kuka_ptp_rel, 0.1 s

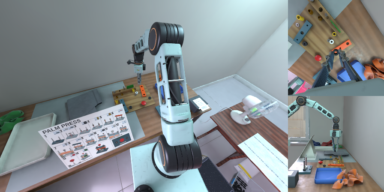R joints 5 46 12 79 -10 56 -63, 621 24 162, 1 0 -100, 95 -31 0, 20. Torso joints 406. Base. Camera -6 119 736, 62 -13 -78, -21 -98 0

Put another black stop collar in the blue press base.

PTP_REL {A1 1.89, A2 -2.89, A3 0.65, A4 4.55, A5 0.01, A6 -1.59, A7 -2.56}
GRIP(0.0)
